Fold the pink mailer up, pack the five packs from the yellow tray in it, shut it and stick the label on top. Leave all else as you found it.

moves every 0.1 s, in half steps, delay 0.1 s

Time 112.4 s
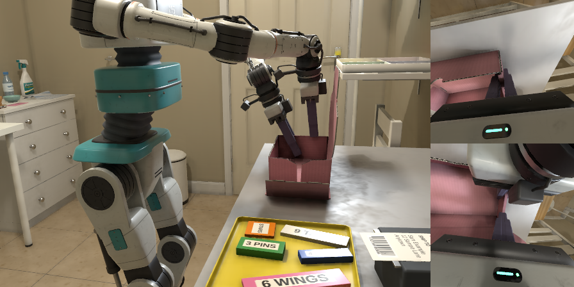C515 R573572528515597518524479595000e510501463 L563587531543590493526495596010e533509610

L503504503509498500490
R502554496
hold
R500556496 L503504503510500498500
L502504505512500498515
hold
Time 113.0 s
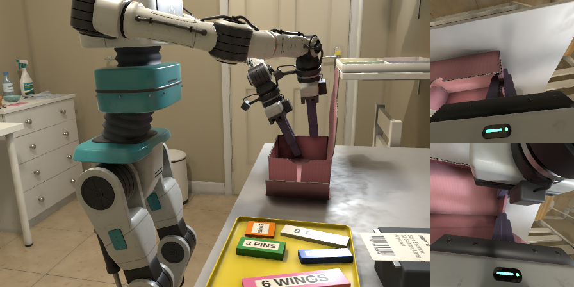C515 R573572528515597518524478595000e510501462 L562586531542590492526496596009e533509610

hold
hold
L507502499507498499486
hold
hold
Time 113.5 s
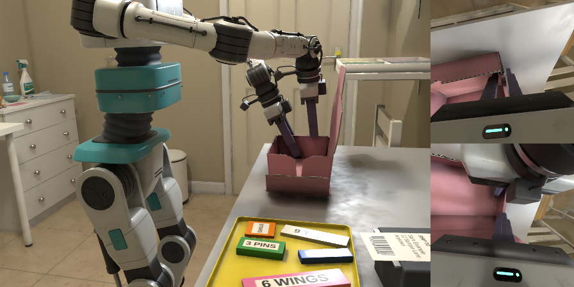C515 R573572528516597519524477594000e510501462 L562587532543590496525492596024e533509608

hold
L504504502500500500500
hold
L504504502503500499497
hold
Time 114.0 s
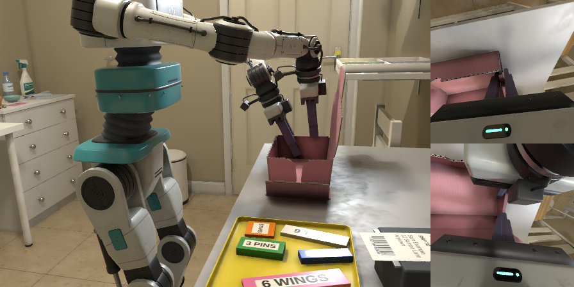C515 R573572528516597519524478595000e510501462 L562586532543590495526493596012e533509609

hold
R500544496
R502534496
R501522498 L504504502502498501500
R501508498 L504502500497498501500
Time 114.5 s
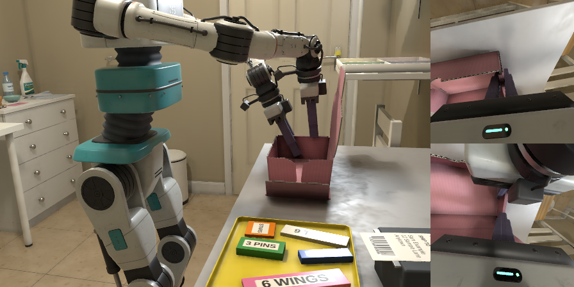C515 R573572528515597518524479595000e510501462 L562586532543590494526494596012e533509609

R501494498 L504502500495500502500
R498476495 L504500500495500502500
R487456475
R474446449e493472431 L498500499
R463448421496500498500e483470408
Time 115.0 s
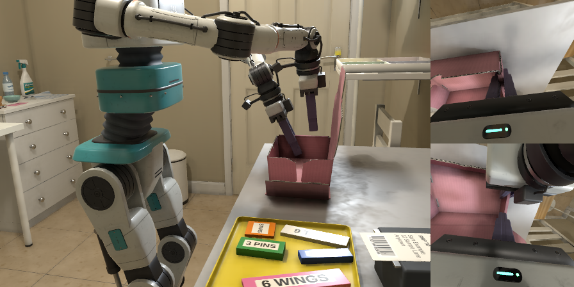C515 R571565524515597516525480595000e510499459 L563586532541591490526499597010e532509612

R453456397489500495500e471474396
R450474384484502491500e463480399
R452488379481502489500e457480407
R451500376478502490500e450486413
R453500377476502490500e444486417
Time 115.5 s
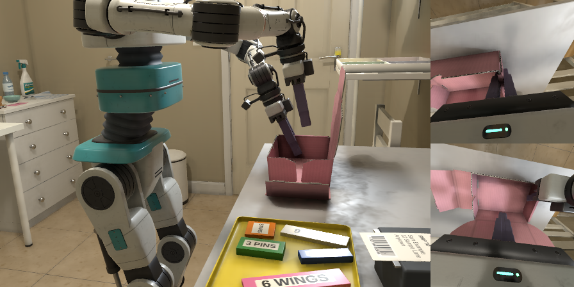C515 R558557491525597502525492597000e499491427 L563586531541591490526499597010e532509612

R453504377481502489500e437486420
R455506378485502489500
R457510377491500492500 L500500500500500500500
R457514377493500491500
R457518377496500489500
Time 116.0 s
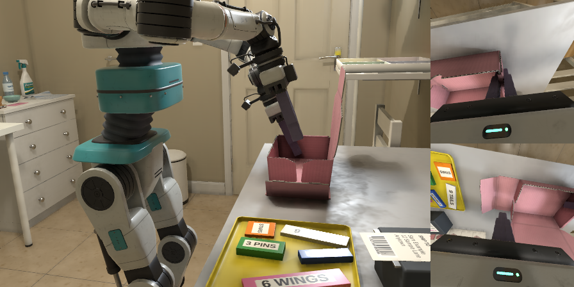C515 R547558461534594491525500597000e481490409 L563586531541591490526499597010e532509612

R459522378498500490500e379492443
R465540389497500492500
R472560409496500494500
R482576446497502497500
R494576480
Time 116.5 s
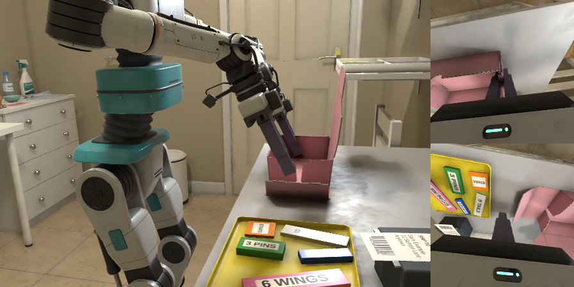C515 R537569432542590488525501597000e452490396 L563586531541591490526499597010e532509612

R499556497
R502530501
R500512500
hold
hold
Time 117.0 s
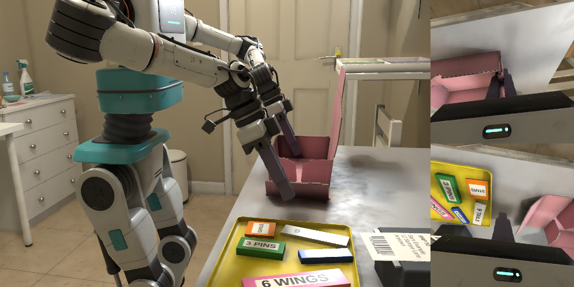C515 R537580431542590488526501597000e451494396 L563586531541591490526499597010e532509612

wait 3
R499498502
hold
R500500500
hold
hold
R505520524495500502540 L500500500500500500497
R511536546493500501540 Le501494498
R512528558505500498540 L502502501500500500506
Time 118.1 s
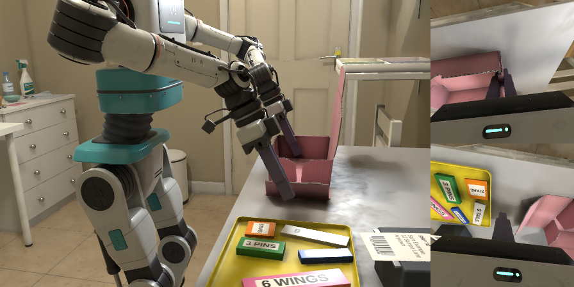C515 R537581433541590487526502597000e454496397 L563586531541591490526499597010e532509612

R513508556522500494536
R511490550532500492500
R506488546535498494500 L497500492
R507478540534498491500
R510468537535500489500
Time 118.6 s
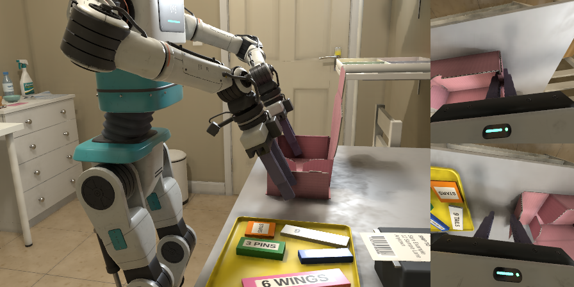C515 R540582447546589504525482595046e455498398 L563586532541591490526499597009e532508612

R513472551537498490500
R516482555535500489500
R519488561535500489500e502506501
R518492564534500491500e509510504
R518490560530500491500e509512504
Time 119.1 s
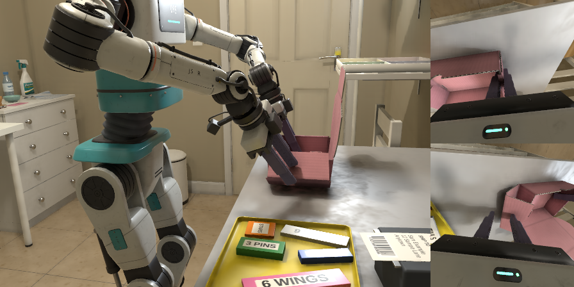C515 R545576462554577534522447582046e451498397 L563586532541591490526499597009e532509612

R512490553523500492500
R510490543507498499500
R508490541494498504500
R509492539482500505500
R510498537476500505500
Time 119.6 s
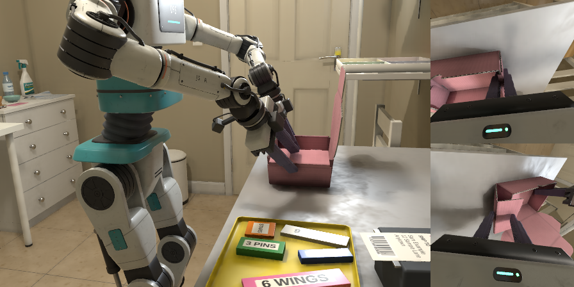C515 R548573474556571542520439576047e455501398 L563586532541591490526499597009e532509612

R510500528476500505500
R507502518478500506500
R505502509486500503500
R501502503
R500500500500500500500
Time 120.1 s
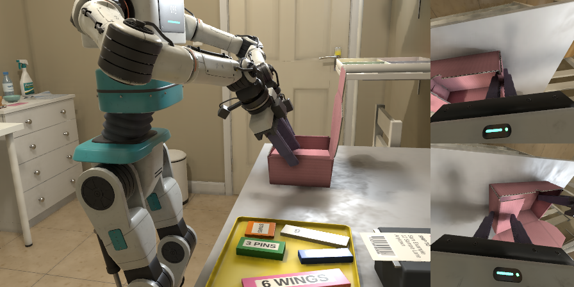C515 R550573480553580528523455587047e467504404 L563586531541591490526499597009e532509612

hold
hold
R499502497504500500479
R499502493507500499500
R498504490503500499500
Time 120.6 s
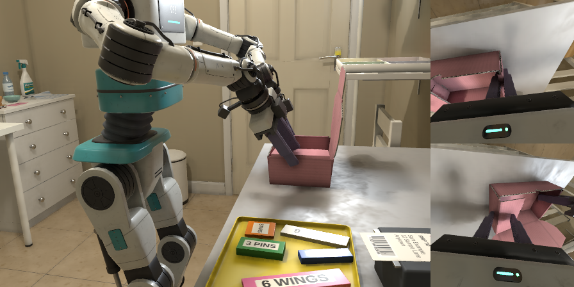C515 R549572480553580530522453586047e466504403 L563586531541591490526499597009e532509612

R497506492497500501500
R498504499490500502500
R500504504483500504500
R500510504475500507500
R500516504470500509500
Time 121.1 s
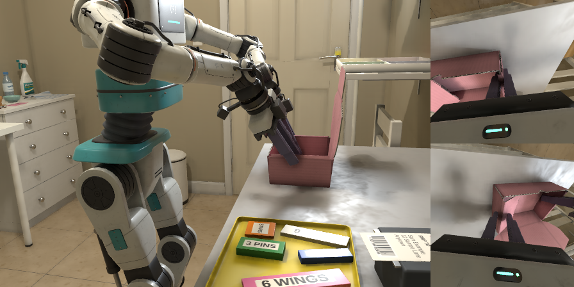C515 R549573479552582524523460588026e468504404 L563586532541591490526499597009e532509612

R500522504465500511500
R501526503465500511500e568502549
R499526502466500509500e562500549
R499526502470500509500
R500524500480500506500
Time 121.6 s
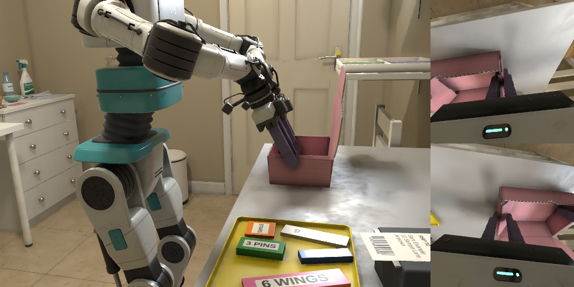C515 R549578479545589497526491596026e484504415 L563586531541591490526499597009e532509612

R500526500
R498526499497498501500
R498524499
R498520499
hold
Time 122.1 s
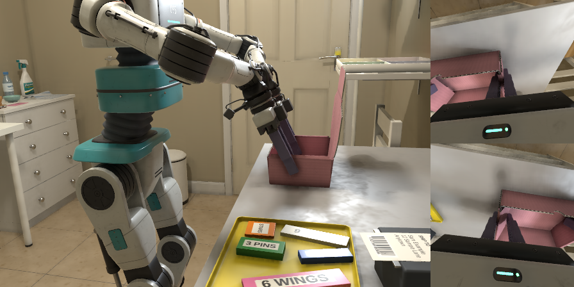C515 R549582479543590488525501597027e488506420 L563586531541590490526499597009e532509612

hold
hold
hold
hold
hold
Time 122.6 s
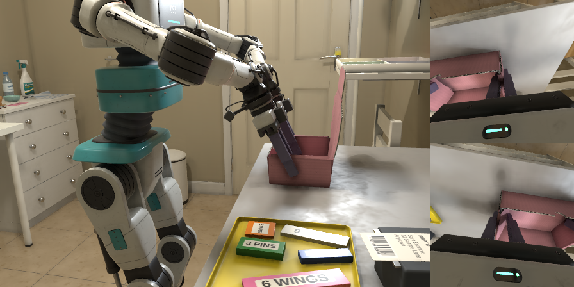C515 R549583479543590488525501597026e488507420 L563586531541590490526499597009e532509612

hold
R498512495499500502490 L500500500500500500515
R498520490499500502490
R497520488499500502482
R497514488
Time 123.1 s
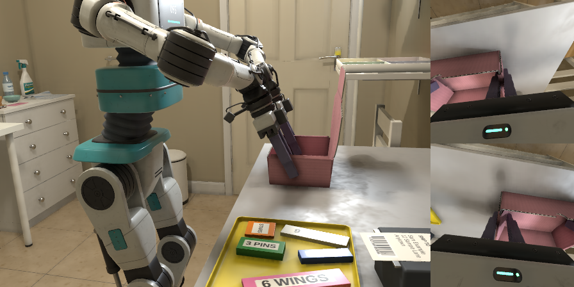C515 R549585479542590489525500597026e488507420 L563586531541590490526499597009e532509612

R497508492
R499506497500500500500 L500498500
L492484503
L485466504
L478452506
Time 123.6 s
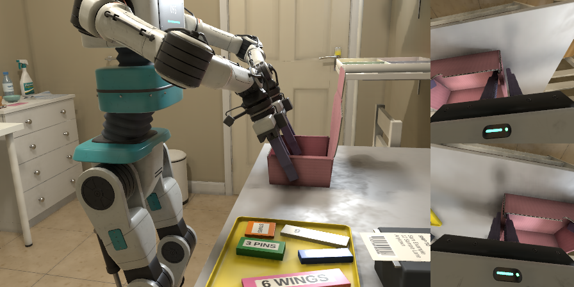C515 R549586477542590488525501597009e487508419 L562585532541590490526499597024e532508613

R500504500 L475442507501500503500e507470509
L484432506504500511500e512458503
L497428503505500519500e513456495
L502452501504500517500e509470493
hold
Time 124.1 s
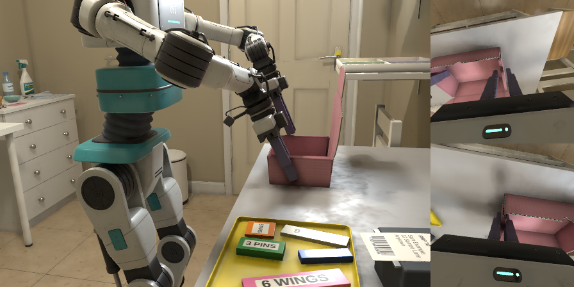C515 R549586477542590488525501597009e487508419 L557568533535593491526499597024e534499615

hold
hold
L500500500
hold
L505496485500500504476
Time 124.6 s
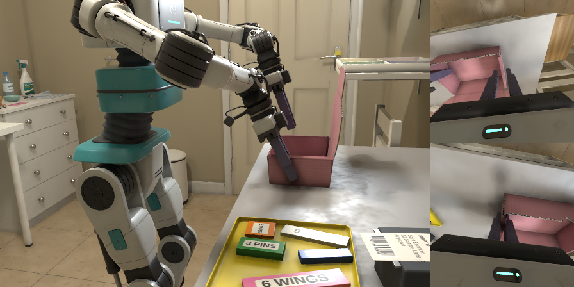C515 R549586477542590488525501597009e487508419 L557566533532594492526499597024e535498614

L509490458500500511500
L516484428499498517500
L520478404499500523500
L518480388496502524500
L510488380491500520500e508494392
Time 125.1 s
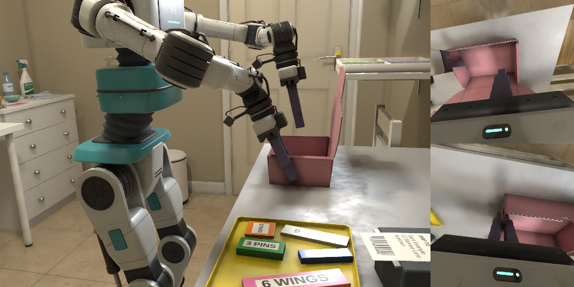C515 R549586477542590488525501597009e487508419 L561562515517598492526504597000e539497599

L501498376489500515500
L494506373485502509500
L490516382484502506500
L492524403488500503500
L493528431490500502500
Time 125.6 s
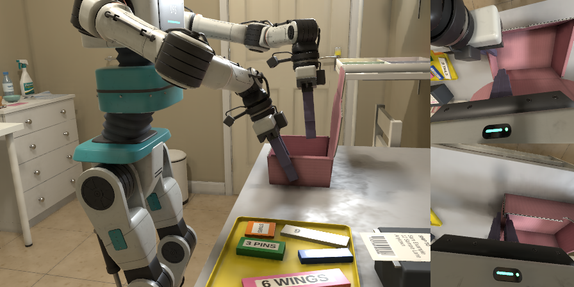C515 R549586477542590488525501597009e487508419 L560563483504598481525517595000e537498571

L497530462
L500530485
L500528496
L501524498
L500522500
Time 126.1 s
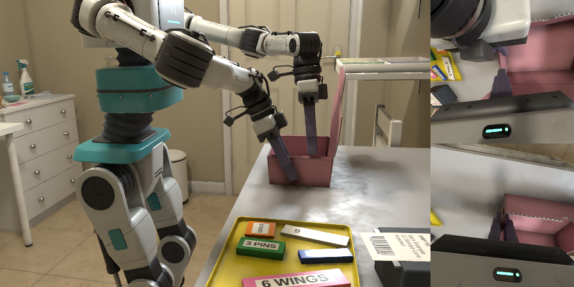C515 R549586477542590488525501597009e487508419 L559571475503598478525520595000e533502562

L502522501e500502500
L502530501
L502536501
L502544501
L502548501
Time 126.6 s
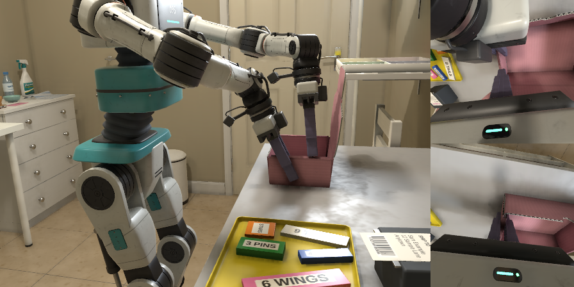C515 R549586477542590488525501597009e487508419 L559571475503597477526521594000e533502562

L502550501
L502548501
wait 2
R501502503499500502515 L502540501
L502530501
L500518500
